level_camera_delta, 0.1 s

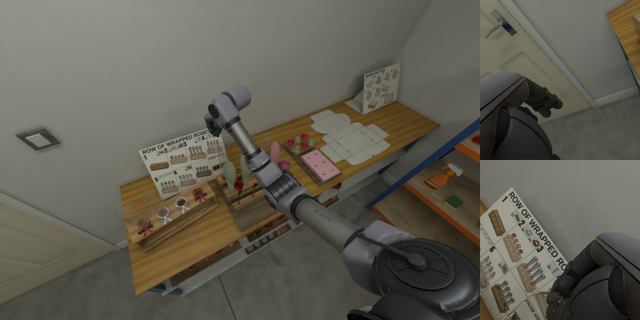R -97 530 550, 2 100 -2, -78 3 63, 0, tips 15 41 124, 21 53 125, 5 50 125, -12 43 56, -28 40 51. L -475 691 -131, 0 100 0, 74 0 -67, 96, tips 15 12 123, 26 -105 124, 5 -106 125, -16 -106 122, -40 -102 103. Base. Head -48 52. Camera 944, 0 79 62, 100 0 0

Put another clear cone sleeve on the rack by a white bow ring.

R468501477500499500500t501509497i500495498m500496498r500500500l500500500 L500500500500500500500 B500500500
